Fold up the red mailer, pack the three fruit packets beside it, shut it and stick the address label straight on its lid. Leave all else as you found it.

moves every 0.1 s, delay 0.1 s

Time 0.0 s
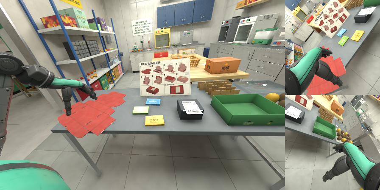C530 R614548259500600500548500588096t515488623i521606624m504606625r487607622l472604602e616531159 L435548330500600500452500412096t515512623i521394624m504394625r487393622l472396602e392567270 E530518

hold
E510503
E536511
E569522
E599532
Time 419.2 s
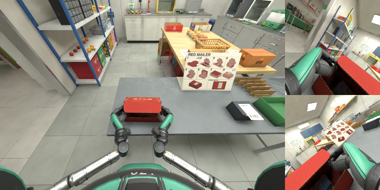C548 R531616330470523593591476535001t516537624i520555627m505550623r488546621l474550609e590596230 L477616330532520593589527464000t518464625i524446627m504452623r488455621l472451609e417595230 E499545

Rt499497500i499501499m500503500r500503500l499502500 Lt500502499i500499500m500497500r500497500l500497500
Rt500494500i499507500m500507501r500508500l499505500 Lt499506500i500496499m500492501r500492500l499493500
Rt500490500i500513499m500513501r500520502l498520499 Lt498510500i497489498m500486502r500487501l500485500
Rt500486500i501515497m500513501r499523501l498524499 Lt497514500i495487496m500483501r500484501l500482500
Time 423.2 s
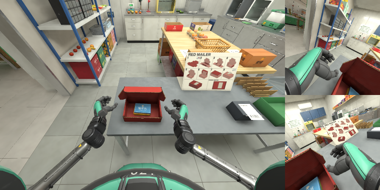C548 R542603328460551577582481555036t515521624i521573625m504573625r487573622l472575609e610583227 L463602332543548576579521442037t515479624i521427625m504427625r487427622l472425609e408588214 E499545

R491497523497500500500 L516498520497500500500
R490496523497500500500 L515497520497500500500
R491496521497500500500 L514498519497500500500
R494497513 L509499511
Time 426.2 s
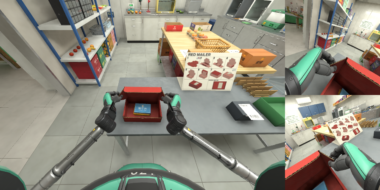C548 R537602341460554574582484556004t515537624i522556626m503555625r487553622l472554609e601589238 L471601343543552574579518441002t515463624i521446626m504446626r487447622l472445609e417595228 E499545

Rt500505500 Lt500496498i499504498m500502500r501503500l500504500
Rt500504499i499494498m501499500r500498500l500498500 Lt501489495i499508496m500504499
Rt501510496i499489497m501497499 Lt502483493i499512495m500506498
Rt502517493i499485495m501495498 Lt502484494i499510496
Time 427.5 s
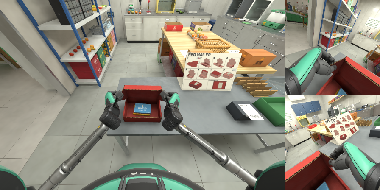C548 R536601342465558574587489549000t515541624i521554626m504553625r488547622l472550609e596592241 L473600344537555574584513448000t515460624i522446626m504447625r487452622l472450609e422597230 E499545

R487496505495506502500e477508516 L517496503495494498500t501482493i498514494m500503498e524506516
R487497503496504501500 L517497501496496499500r500502499
R492498501 Lt501483493i500514495m501502499
hold
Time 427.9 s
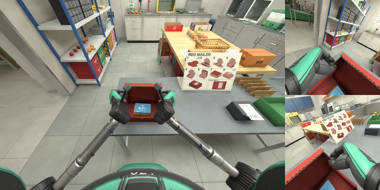C548 R532599344470561573590494542000t516541624i521556627m504552624r488546621l472550609e587596246 L477599345532559574589509454000t516460624i520444626m504448624r487452621l472450609e432600236 E499545

Rt500518492m500498499
hold
Lt498484493m500501500
R498503496503499501500 L502503496503501499500
R498509488509499500500 L502510488509501499500
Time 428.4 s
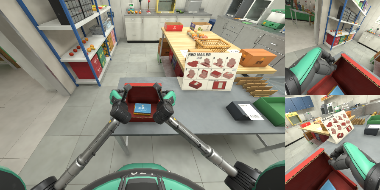C548 R532599344471561573591493541000t517541624i521556627m504552624r488546621l472550609e586596246 L478599345532560574589508455000t517460624i522443627m505448624r487454621l472450609e433600236 E499545

R498515481513499500500t499518493 L502515481514501500500
R498517478515499500500 L502517479516501500500
R497519480515499500500 L502519481515502500500
R497522483514499500500 L503523483514502500500
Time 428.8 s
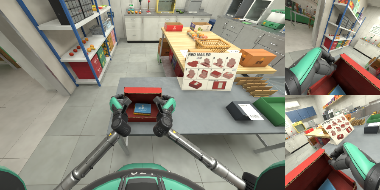C548 R532604338471548583591487540000t516541624i521556627m504552624r488546621l472550609e590596238 L477604339532546583589516458000t517460624i522444627m505448625r487454621l472450609e428600227 E499545

R497526485513499499500e504499490 L502526484513501499500
R498528486513499499500e502499494 L502528485512501499500
R498522490510499500500t498519492m500499500 L502522489509501500500t497485494i498516494
R497512495 L503512495
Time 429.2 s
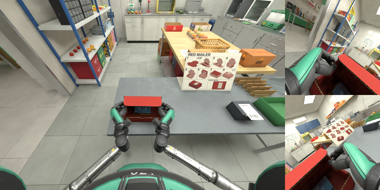C548 R532613332471530591591478536000t516540624i521556627m504552624r488546621l472550609e592596233 L477612332532528591589524461000t517460624i522444627m505448625r487454621l472450609e426598221 E499545

L503504499501502500500
hold
hold
hold
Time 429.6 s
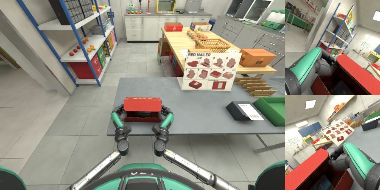C548 R532615330471526592591477535000t515540624i521556627m504552625r488546621l472550609e591596232 L477615331533524592589525462000t516460624i521444627m505448625r487454621l472450609e425598220 E499545

Rt499509497i500492498
Rt500501500i500499500m500500501
Rt500499500i500501500m500501500r500501500l500501500
Rt500499500m500502500r500502500l500502500
Rt499498499i500501499m500503499r500503500
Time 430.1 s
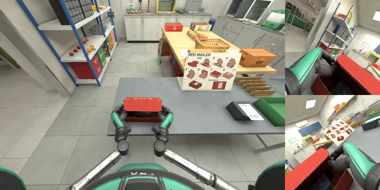C548 R531615330471527592591477535003t516539625i521559627m504553625r488546621l472551609e591596232 L478615331533524591589525462000t516460624i521444627m505448625r487454621l472450609e425598220 E499545

R500500501500499500500t499497500i500501499m500503500r500504500l499502500
Rt499492500i499507498m500508500r500513500l500511500 L502501500
Rt500487500i499512497m500513500r500518501l500523500
Rt500484500i500516497m500514500r500519501l501523499
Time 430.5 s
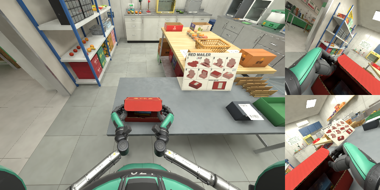C548 R531616330470527592590477536010t515535624i521563627m504558625r488552621l472554609e592596232 L478615331533524591589525461000t516460624i521444627m505448625r487454621l472450609e425598220 E499545

Rm500512500r500512500l501513499 Li499517493
Ri501503501r499509500l500505500
Rt500498500i500497501
Ri500496501 Lt496484493i497515493m500502498
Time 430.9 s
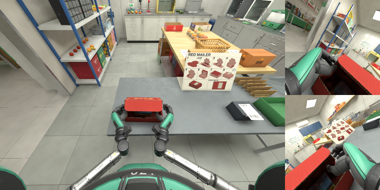C548 R531616330470527592590477536040t515520624i521577625m504574625r488572622l473576609e592596232 L478615331533524591589525461000t517461624i524445626m505449624r487454621l472450609e425598220 E499545

hold
hold
L500501500500500501500
R500498492
R501497478
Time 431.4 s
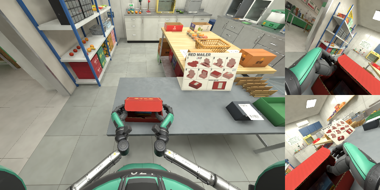C548 R531615330470527592590477536039t515520624i521574625m504574625r487574622l472577609e592596232 L478615331533524591589525461000t516461624i523445626m505450623r487454621l472450609e425598220 E499545

R503495470 L500500499
R506494469
R515490478
R528485491
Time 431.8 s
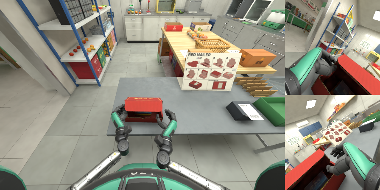C548 R533613318470527591590477536039t515520624i521574625m504574625r487574622l472577609e596593226 L478615331533524591589525461000t516461624i523445626m505450623r487454621l472450609e426598220 E499545

R538481500e535475499
R540480501e537470501
R533482504497498498500
R519485508492494495500 Lt496483493i497516493
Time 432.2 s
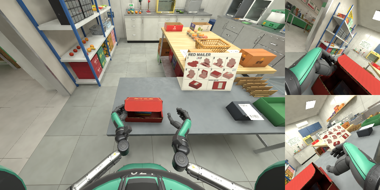C548 R549605317470528591590477537039t515520624i521574625m504574625r487574622l472577609e610583224 L478615331533524591589525461000t516461624i523445626m505450623r487454621l472450609e425598220 E499545

R506488518488490493500
R500489530486489492500
R500488532486489491500
R503488523486489492500
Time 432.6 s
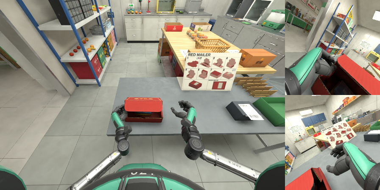C548 R551601326461546580581476553039t515520624i521574625m504574625r487574622l472577609e619573229 L478615331533524591589525461000t515461624i521445626m505449623r487454621l472450609e425598220 E499545

R505488515486489492500
R506488512485489492500
R506488512485489492500
R506489513486489492500
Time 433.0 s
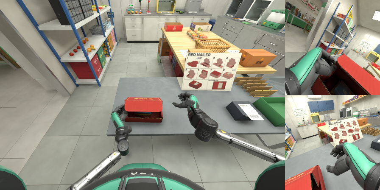C548 R553598332457564564570479568039t515520624i521574625m504574625r487574622l472577609e625562237 L478615331533524591589526461000t515461624i520445626m505449623r487454621l472450609e425598220 E499545

R505490513486489492500
R505489513485489492500
R503489505485489492500
R501489494486489492500
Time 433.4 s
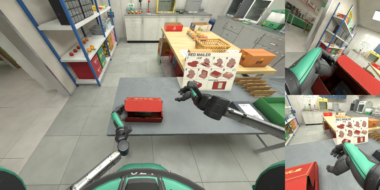C548 R555593337457582538554489584039t515520624i521574625m504574625r487574622l472577609e628553242 L478615331533524591589526461000t515461624i520445626m505449623r487454621l472450609e425598220 E499545

R493490491486489492500
R480492498486489492500
R469493503486488493500
R465493503487487493500e473525543
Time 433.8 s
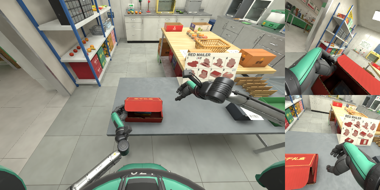C548 R550590334463592514539502592039t515520624i521574625m504574625r487574622l472577609e626554249 L478615331533524591589526461000t515461624i520445626m505449623r487454621l472450609e425598220 E499545

R466492503487488493500 Lm500500501
R466492503487488493500
R466493504487488493500
R466493505487488493500
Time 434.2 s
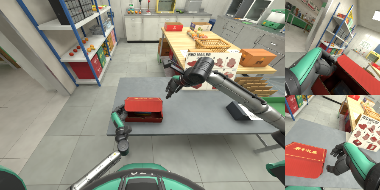C548 R536587334473596489522517596039t515520624i521574625m504574625r487574622l472577609e614563268 L478615331533524591589525461000t515461624i520445626m505449624r487454621l472450609e425598220 E499545

R463496501493490492500
R457503493503492491500
R452509488511494491500
R451510486513495492500
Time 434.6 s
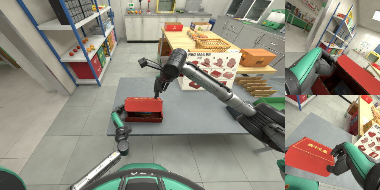C548 R520587332487598482512519597039t515520624i521574625m504574625r487574622l472577609e598564282 L478615331533524591589525461000t515461624i520445626m505449624r487454621l472450609e425598220 E499545

R451509486513495492500e464503517 Lt496483493m500501499
R451509487513495492500e460500517
R461507490511496493500
R481504494
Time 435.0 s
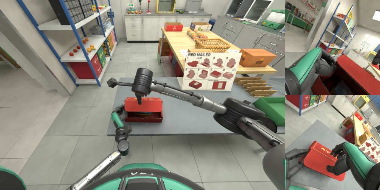C548 R499591327500600501505499600039t515520624i521574625m504574625r487574622l472577609e582566290 L478615331533524591589525461000t515461624i520446626m505449623r487454621l472450609e425598220 E499545

R496501498
R501500500
hold
R500503501499499500500t500494500i500506500m500506500r500506500l500506500
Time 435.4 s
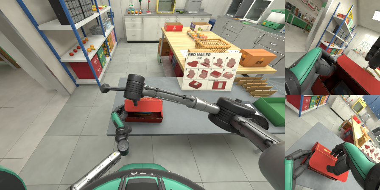C548 R497591327502600503505496600039t515520624i521574625m504574625r487574622l472577609e577566291 L478615331533524591589525461000t515461624i520445626m505449623r487454621l472450609e425598220 E499545

R501508501498499500500t500488500i500512500m500511500r500512500l500511500
R502511501497500500500m500511500l501508500
R502512501496500500500
R502511502495500500500t500497500l500502500
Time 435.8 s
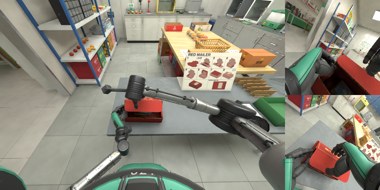C548 R497595327502600500504500600060t515509624i521585625m504585625r487585622l473587610e578567290 L478615331533524591589525461000t515461624i520445626m505449623r487454621l472450609e425598220 E499545

R501509503495500501500
R500508503494500501500
R500508502494500500500
R500507502493500500500l500501500
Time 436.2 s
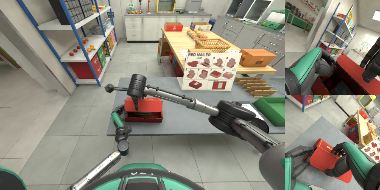C548 R498599328501600492504508600064t515507624i521586625m504586625r487586622l473589609e578568289 L478615331533524591589525461000t515461624i520445626m505449623r487454621l472450609e425598220 E499545

R500505502493500500500
R500503501494500500500
hold
hold
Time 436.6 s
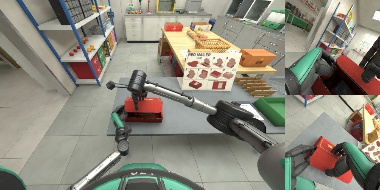C548 R498600328501599483504517599064t515507624i521586625m504587625r487586622l473589609e577569290 L478615331533524591589525461000t514462624i520446626m505449623r487454621l472450609e425598220 E499545

R500502499499500500500m500499501 Lt498487496i500512496
Ri500501501 Lt499496499i500504499
Lt500501500i500499500m500499500r500499500l500499500
Rm501499501 Li499498499m500498500r500498500l500498500
Ri500499500 Lt500501499i500498499m500497500r500497500l500497500
Rm501499501 Lt500501499i500497500m500497500r500497500l500497500
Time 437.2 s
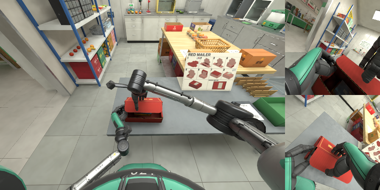C548 R498601328501599483504517598064t515507624i521587626m504587625r487586622l473589609e577569290 L478615331533524591589526461003t514464625i520444625m505448623r487453621l472449609e425598220 E499545

Lt500505500i500493501m500493501r500493500l499493500
Lt500511500i500488500m500487501r500487500l500483500
Rm500499500 L500500500t501515501i500485500m500485502r500476501l500479500
Lt501511500m500486501r500481501
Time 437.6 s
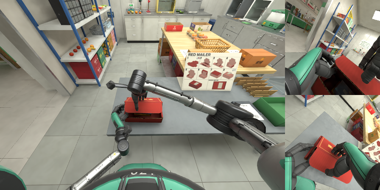C548 R498601328501598483504517598064t515507624i521586626m504586626r487586622l473589609e577569290 L478615331533524591589526461020t514471624i520435625m504438624r487442620l472437610e425598220 E499545

Li501494500l501491500
Lr500496500
Lt500501500
hold
Rm500498499
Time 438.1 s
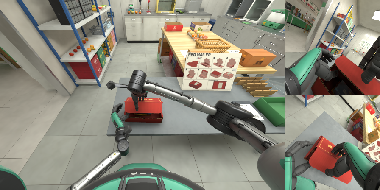C548 R498601328501598483504517598064t515507624i521586626m504586626r487586622l473589609e577569290 L478615331533524591589526461039t515480624i521426625m504427625r487426621l473424610e425598220 E499545

hold
L500500498
L499498485
Rm499499500 L497497472
L494497468
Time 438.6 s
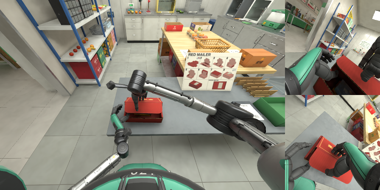C548 R498601328501598482504518598063t515507624i521586626m504586625r487586622l473589609e577569289 L478615327533524591588526461039t515480624i521426625m504427625r487426621l473424610e424598218 E499545

L489495472
R500500500 L478490485e474486491
L466484498
L459482504
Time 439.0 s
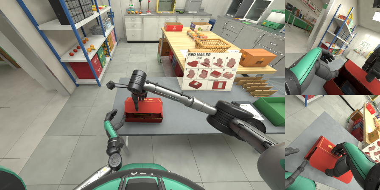C548 R498601328501598483504517598064t515507624i521586626m504586625r487586622l473589609e577569290 L471611318533524591588526461039t515480624i521426625m504427625r487426621l473424610e416593211 E499545

L461483504
Rm501500501 L476489502
hold
hold
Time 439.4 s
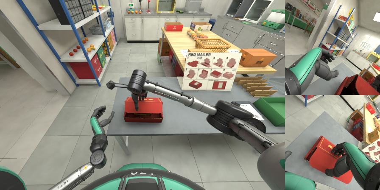C548 R498601328501598482504517598064t515507624i521586626m504586625r487586622l473589609e577569290 L458606319533524591588525461039t515480624i521426625m504427625r487426621l473424610e404584210 E499545

hold
L498500503498505505500t500497500i500503500m500502500r500503500l500501500
L496500504496510511500t500491500i500509500m500508500r500508500l500507500
L495499505496512513500t500488500i500512500m500511500r500512500l500510500
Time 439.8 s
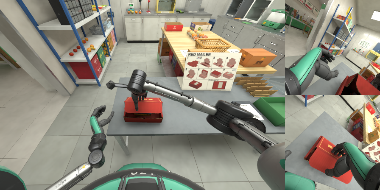C548 R498601328501598483504517598063t515507624i521586626m504586626r487586622l473589609e577569290 L458606319535526590587527458038t515480624i521427625m504427625r487426621l473424610e403583211 E499545

L495499505496512513500t500489500i500512500m500511500r500512500l500510500
L496498505496512513500t500497499i500503499m500501500r500506500l500507500
Rm500501500 L497498505495512513500t501485495i499508497m500503498r500504500l500506500
L496499505495512513500t500498500i500502500m500504500
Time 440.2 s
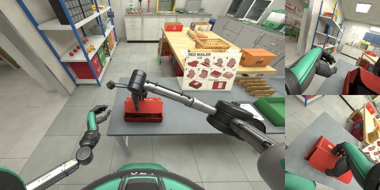C548 R498601328501598483504517598064t515507624i521586626m504586626r487586622l473589609e577569290 L456606321545541579569541440015t515468624i521439625m504437625r487439622l473436610e393574215 E499545

L496499505496512513500m500504501
L496499505496512514500t499504502
Rm500499500 L496498505495512514500t501489497i500506498m500502499
L497499505495512513500t500500501i500501500m500501500
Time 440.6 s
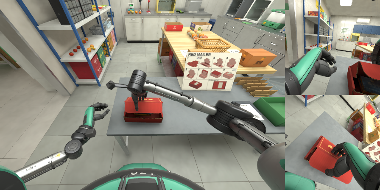C548 R498601328501598482504517598064t515507624i521586626m504587626r487586622l473589609e577569290 L454606323548556568548548427008t515465624i521442625m504441626r487441622l473439610e385563220 E499545

L497498505496512513500t501494498i499504499m500503499
L497498505496512513500t499506502i500497501m499500501
L497499505495512513500
Rm500499499 L497499506495512513500
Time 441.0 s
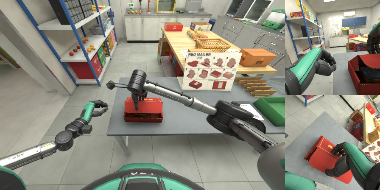C548 R498601328501598482504517598064t515507624i521586626m504587626r487586622l473589609e577569289 L453606324548567557527550418001t516460623i521445624m504443625r487441622l473439610e380551226 E499545

L498499506495512513500m500499500
L498499505496512513500
L497499505496512513500
Rm500500501 L497499505495512513500
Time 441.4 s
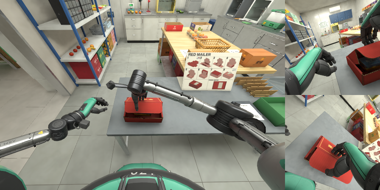C548 R498601328501598482504518598064t515507624i521586626m504586625r487586622l473589609e577569289 L452607326541581542499546411008t515465625i521442625m504442625r487441622l473439610e378543231 E499545

L499499505496512512500
L503500504501514507500
L507502503505517502500
L509505502507518499500
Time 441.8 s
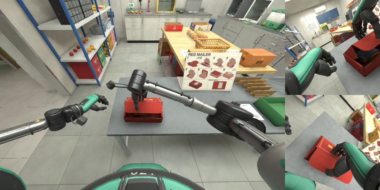C548 R498601328501598482504517598064t515507624i521586626m504586625r487586622l473589609e577569290 L452607328537587533476543413008t515465625i521442625m504442625r487441622l473439610e377541233 E499545

L509505502507517499500
L509506502507517499500
L510505503507517498500
L510505503507517498500
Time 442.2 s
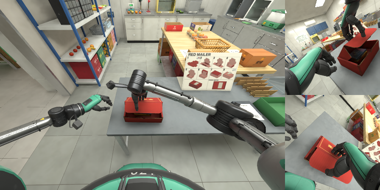C548 R498601328501598483504517598064t515507624i521586626m504586626r487586622l473589609e577569290 L456609329547583531455552427008t515465625i521442625m504442625r487441622l473439610e379549233 E499545

L509505502507517498500
L509505502507518498500
L510505503507518499500
L510504503507517499500
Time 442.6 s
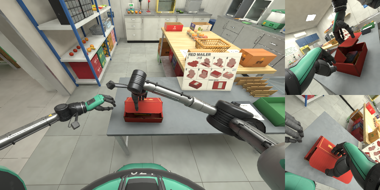C548 R498601328501598483504517598064t515507624i521586626m504586626r487586622l473589609e577569290 L461611330556579526440560447008t515465625i521442625m504442625r487441622l473439610e383559236 E499545

L510505503506517498500
L509505503506517498500
Rm499500500 L510505503507517499500
Rm499500499 L510505503507517499500
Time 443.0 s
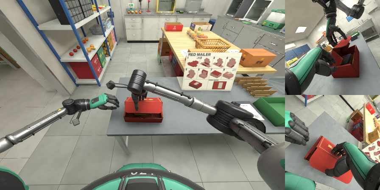C548 R498601328501598483504517598064t515507624i521586626m504586626r487586622l473589609e577569290 L465613331563575519432565467008t515465625i521442625m504442625r487441622l473439610e388567243 E499545

L510505503507518499500
L510505503506518499500
L510504503506516499500
Rm501500501 L506502501504510499500
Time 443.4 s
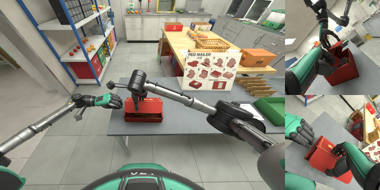C548 R498601328501598482504518598064t515507624i521586626m503586625r487586622l473589609e577569289 L470616332568572508428569496008t515465625i521442625m504442625r487441622l473439610e396573253 E499545

hold
Ri500500499
hold
L501502500
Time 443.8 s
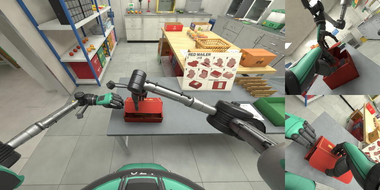C548 R498601328501598482504517598064t515507624i521586625m504587626r487586622l473589609e577569290 L471616332569572506428569502008t515465625i521442625m504442625r487441622l473439610e399574257 E499545

L503509499
Ri500500501 L505516498
Rm500499500 L505517498
L503513499
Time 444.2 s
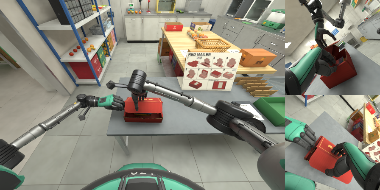C548 R498601328501598482504517598064t515507624i521586625m504587626r487586622l473589609e577569289 L472621331569572506428569502008t515465625i521442625m504442625r487441622l473439610e401576257 E499545

L502507500
hold
Rm500498500
Rm500498499
hold
L500503500
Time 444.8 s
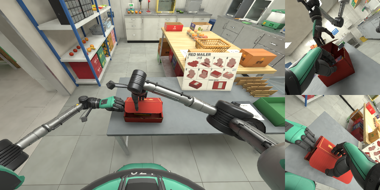C548 R498601328501598482504517598064t515507624i521586626m504586625r487586622l473589609e577569290 L473623331569572506428569502007t515465625i521442625m504443625r487441622l473439610e402577257 E499545

L500505500m500498500
L501507500
L501507500
L501508499
